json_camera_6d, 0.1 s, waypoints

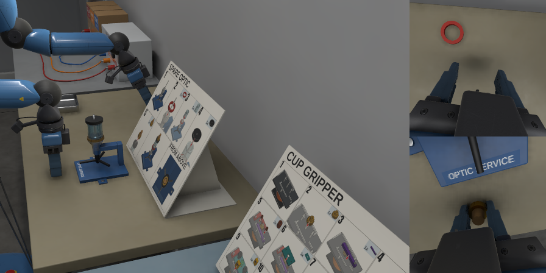R -417 90 1409, -2 90 43, 27 42 -87, 31. L -201 -135 1785, 40 79 47, 22 42 -88, 64. Base. Camera 702, 2 -91 -42
{"right": {"position": [-0.417, 0.090, 1.409], "rotation": [0.963, -0.100, 0.252, 0.270, 0.418, -0.867], "gripper": 0.031}, "left": {"position": [-0.201, -0.135, 1.785], "rotation": [0.891, -0.454, 0.005, 0.219, 0.419, -0.881], "gripper": 0.064}, "base": [0.000, 0.000, 0.000]}

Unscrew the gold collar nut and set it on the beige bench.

{"right": {"position": [-0.417, 0.090, 1.409], "rotation": [0.963, -0.103, 0.250, 0.270, 0.415, -0.869], "gripper": 0.052}, "left": {"position": [-0.200, -0.134, 1.785], "rotation": [0.893, -0.450, 0.004, 0.217, 0.423, -0.880], "gripper": 0.064}, "base": [0.000, 0.000, 0.000]}
